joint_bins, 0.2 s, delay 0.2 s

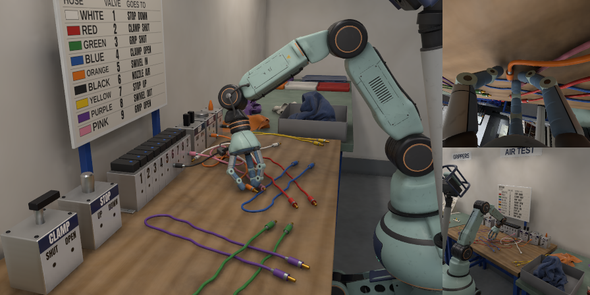R joints -11 15 97 -158 -72 -37, 400 172 20, -32 34 -88, -78 -62 4, 21, tips 0 -34 147, 10 6 147, -9 5 147. Torso joints 73. Base. Camera 179 1203 461, 28 -91 -30, -96 -29 -1

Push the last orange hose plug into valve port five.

128 128 128 128 129 128 37 128 128 128 128 128 128 128 128 128 128 128 128 128
